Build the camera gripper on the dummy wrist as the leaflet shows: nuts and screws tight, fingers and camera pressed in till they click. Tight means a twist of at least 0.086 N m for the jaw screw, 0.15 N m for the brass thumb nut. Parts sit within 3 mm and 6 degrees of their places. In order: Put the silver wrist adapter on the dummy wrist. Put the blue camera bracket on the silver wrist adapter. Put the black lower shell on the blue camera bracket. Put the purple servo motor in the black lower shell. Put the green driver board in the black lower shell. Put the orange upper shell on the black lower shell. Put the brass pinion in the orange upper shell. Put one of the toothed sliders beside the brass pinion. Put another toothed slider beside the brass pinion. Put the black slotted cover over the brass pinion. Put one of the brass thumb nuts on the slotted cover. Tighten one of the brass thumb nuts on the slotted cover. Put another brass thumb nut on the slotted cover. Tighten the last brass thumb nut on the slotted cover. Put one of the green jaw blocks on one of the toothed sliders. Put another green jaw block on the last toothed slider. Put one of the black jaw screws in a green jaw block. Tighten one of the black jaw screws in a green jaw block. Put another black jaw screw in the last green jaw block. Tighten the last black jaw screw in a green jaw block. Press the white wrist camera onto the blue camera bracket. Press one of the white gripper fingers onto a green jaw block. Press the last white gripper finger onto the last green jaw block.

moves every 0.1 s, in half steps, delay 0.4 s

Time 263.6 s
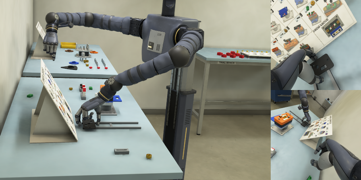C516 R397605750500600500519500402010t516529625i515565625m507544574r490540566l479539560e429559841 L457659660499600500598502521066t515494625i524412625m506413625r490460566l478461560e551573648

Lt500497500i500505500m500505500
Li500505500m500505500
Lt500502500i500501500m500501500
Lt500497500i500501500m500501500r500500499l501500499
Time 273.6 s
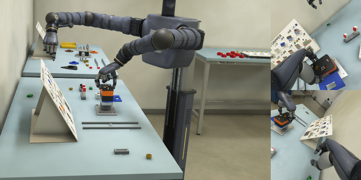C516 R397605750500600500519500402010t516529625i515565625m507544574r490540566l479539560e429558841 L471631719500600500598500521055t515493624i524423625m506423626r490457556l478458551e533557656

Lt500497500r500501504l501502506
Lr500500503
Lr500500502
Lr500500502l500500502
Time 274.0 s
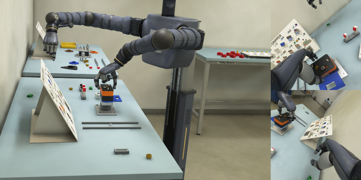C516 R397605750500600500519500402010t516529625i515565625m507544574r490540566l479539560e429558841 L471631719500600501598500521065t515495625i524415625m506415626r490459558l478460554e533557656

Lr500500502
L500492500r500500502
L500480500r500500502
L505470491e512472497
L512464473
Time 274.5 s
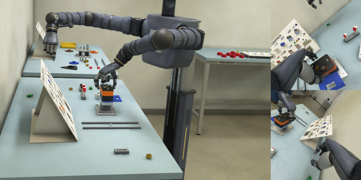C516 R397605750500600500519500402010t516529625i515565625m507544574r490540566l479539560e429558841 L471631719500600501598500521064t515493625i524414625m506414626r490460563l479461559e533557656

L513470468
L507484482
L503496497
hold
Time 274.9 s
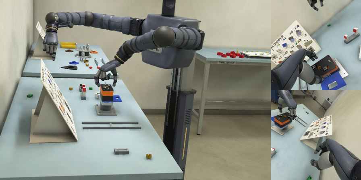C516 R397605750500600500519500402010t516529625i515565625m507544574r490540566l479539560e429558841 L471626717500600500598500521064t515493625i524414625m506414626r490460565l478461559e534554656

hold
hold
L520500450500498500500t500496500i500504500m500504500
L538500401500494500500t500488500i500512500m500512500e605498455
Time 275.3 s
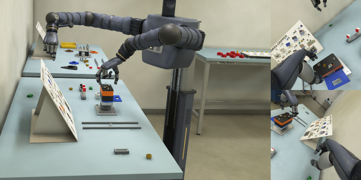C516 R397604750500600500519500402010t516529625i515565625m507544574r490540566l479539560e429559841 L473623714500600501598500521064t515493625i524414625m506414626r490460566l478461559e539551653

L548500379500494500500i500512500m500512500e627496456
L549500381500496500500t500489500i500512500m500512500e628500469
L547500382500494500500t500496500i500505500m500506500e627504481
L544500383500494500500t500497500i500503500e622506489
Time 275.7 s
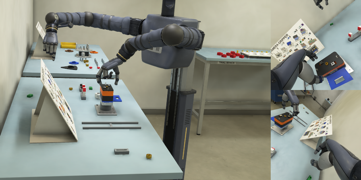C516 R396605750500600500519500402010t516529625i515565625m507544574r490540566l479539560e429559841 L475623708501600500598499522060t515491625i524416625m506416626r490460566l479461559e543551652

L544498383500494500500t500497500e615508499
L547500382t500496499i499503499m500503499e607512506
L547502382500494500500t500497500i500501500m500501500e596514511
L545500383498494501500t500499500e578512514
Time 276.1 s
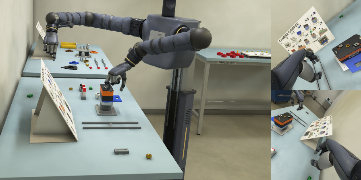C516 R397605750500600500519500402010t516529625i515565625m507544574r490540566l479539560e429559841 L486623682500600501597500526035t515480625i524429625m506430626r490460566l479461559e571551645

L546500384497494499500m500499500
L544498383
L545500383500496500500
L545500383500494500500
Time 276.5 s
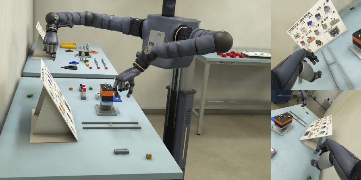C516 R397604750500600500519500402010t516529625i515565625m507544574r490540566l479539560e429558841 L496623657500600501595500530030t515476624i524431625m506431625r490460566l479461559e593554646

L547500382500494500500
L545500383498494501500
L545500383497494499500
L546502384499496498500e490496498
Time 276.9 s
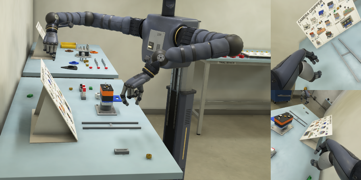C516 R397605750500600500519500402010t516529625i515565625m507544574r490540566l479539560e429558841 L506623632500600501594500533031t515476624i524430625m506431625r490460566l479461559e606557650

L544510385500496500500e480494493
L540522391498496501500
L529562426497496499500
L516598461
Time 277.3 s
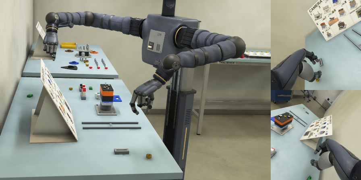C516 R397605750500600500519500402010t516529625i515565625m507544574r490540566l479539560e429558841 L517623607500600501593500537031t515476624i524430625m506430625r490460566l479461559e609559651

L506606484
L501590497
L499564503
L501542502
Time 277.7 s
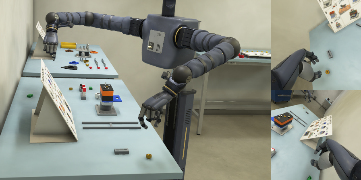C516 R397604750500600500519500402010t516529625i515565625m507544574r490540566l479539560e429558841 L524633588500600501592500540031t515476624i524430625m506430625r490460566l479461559e603560648

L501520502
hold
hold
hold
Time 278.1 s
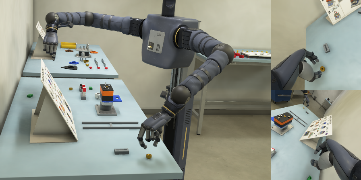C516 R397605750500600500519500402010t516529625i515565625m507544574r490540566l479539560e429558841 L525650587500600500592500540031t515476624i524430625m506430625r490460566l479461559e597567647

hold
L502516499e490500498
L502530499
L502530499
L501526502
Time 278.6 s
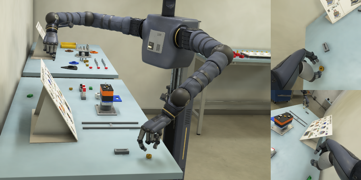C516 R397605750500600500519500402010t516529625i515565625m507544574r490540566l479539560e429558841 L525651587500600500592500540031t515476624i524430625m506430625r490460566l479461559e596568646

L501522502
L502518499500498500500
L500510500
L498504501
